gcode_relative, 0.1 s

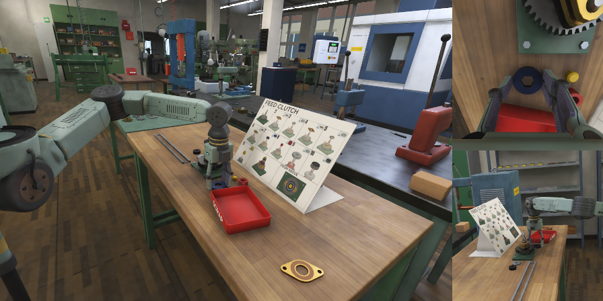R 738 46 879, 0 0 -100, 100 6 0, 56. Base. Camera 406 -575 1304, 46 80 -39, 87 -49 4

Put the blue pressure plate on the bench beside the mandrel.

G91 G1 X0.0 Y0.0 Z0.0 A0.0 B0.0 C0.0 S68.2
